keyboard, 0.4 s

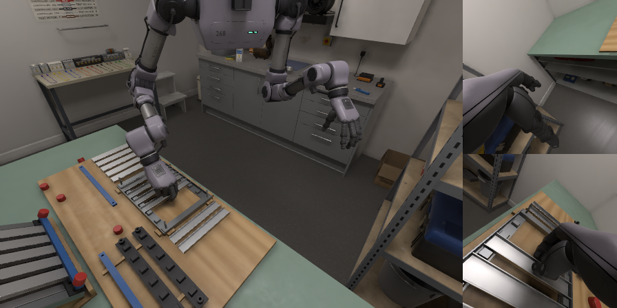R -212 602 560, -2 100 -1, 75 1 -66, 9, tips 15 34 124, 21 58 126, 5 58 125, -12 43 56, -28 41 51. L 378 421 680, 0 100 0, -32 0 95, 96, tips 15 12 123, 26 -105 124, 5 -106 125, -16 -106 122, -40 -102 103. Base. Camera 634, 1 60 80, 100 -2 0

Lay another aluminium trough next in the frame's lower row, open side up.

R> d2 r26 s1 z2 thumb 0 1 0 index 0 2 0 middle 0 1 0 ring 0 -1 4 little 0 -1 3
